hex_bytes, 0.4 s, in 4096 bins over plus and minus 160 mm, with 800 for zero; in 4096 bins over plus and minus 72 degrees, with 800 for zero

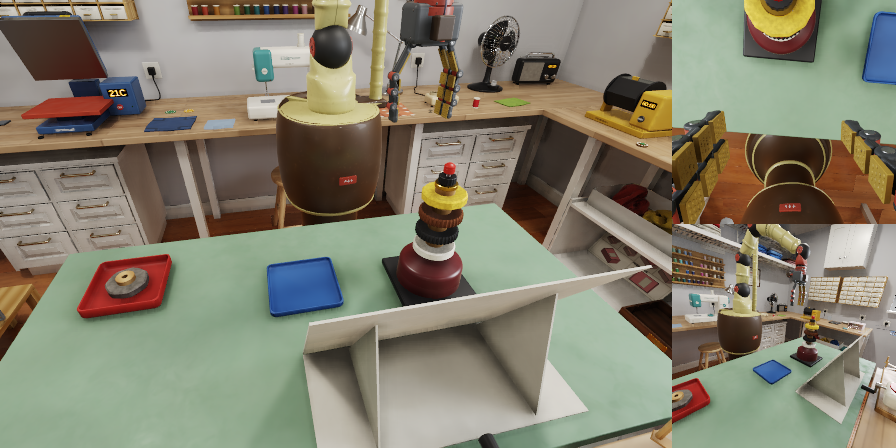R 162 206 681, 0 100 -1, -94 0 -33, 97. Base. Camera 547, 0 57 82, 100 0 0

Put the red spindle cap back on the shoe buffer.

7D58057FF8007FC7FF003800800800
